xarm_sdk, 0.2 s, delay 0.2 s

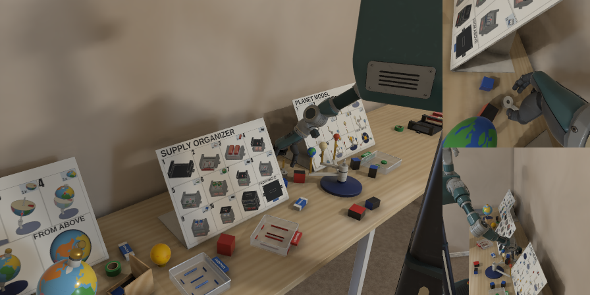R 428 -363 53, 0 0 -100, 85 52 0, 46, tips 15 16 124, 24 77 125, 7 77 125, -10 40 66, -22 39 60. Base. Camera -50 750 709, 51 -74 -44, -83 -56 -2
arm.set_servo_cartesian([427.9, -362.6, 52.8, 180.0, 0.0, 121.5])
arm.set_gripper_position(405)
arm.move_thumb(14.7, 16.4, 123.7)
arm.move_index(24.0, 77.0, 125.0)
arm.move_middle(6.7, 77.4, 125.0)
arm.move_ring(-9.8, 40.4, 66.1)
arm.move_little(-21.6, 39.0, 59.6)
base.move(0.0, 0.0, 0.0)

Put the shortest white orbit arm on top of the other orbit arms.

arm.set_servo_cartesian([427.7, -361.7, 19.0, 179.9, 0.1, 121.5])
arm.set_gripper_position(256)
arm.move_thumb(14.7, 26.1, 123.8)
arm.move_index(24.0, 67.4, 125.0)
arm.move_middle(6.7, 67.2, 125.0)
arm.move_ring(-9.9, 40.6, 65.5)
arm.move_little(-21.4, 39.1, 59.7)
base.move(-0.1, 0.1, 0.0)
